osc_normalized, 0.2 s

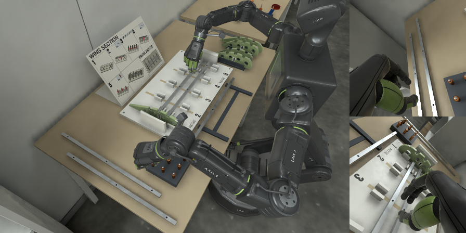R 452 -110 124, 4 4 -100, 17 98 5, 20, tips 15 29 124, 24 64 125, 7 64 126, -10 40 66, -21 39 60. L 482 476 186, 1 1 -100, -100 -1 -1, 12, tips 15 -28 125, 15 -65 125, 7 -44 74, -10 -40 66, -21 -39 60. Base. Camera 307 796 884, 16 -60 -78, -96 -27 0

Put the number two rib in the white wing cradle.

[-0.112, -0.277, -0.001, -0.006, 0.003, 0.006, 0.60, 0.000, 0.000, 0.000, 0.000, 0.000, 0.000, 0.000, 0.000, 0.000, 0.000, 0.000, 0.000, 0.000, 0.000, 0.000, 0.000, 0.000, 0.000, 0.000, 0.000, 0.000, 0.77, 0.000, 0.000, 0.000, 0.000, 0.000, 0.000, 0.000, 0.000, 0.000, 0.000, 0.000, 0.000, 0.000, 0.000, 0.000, 0.000, 0.000, 0.000]
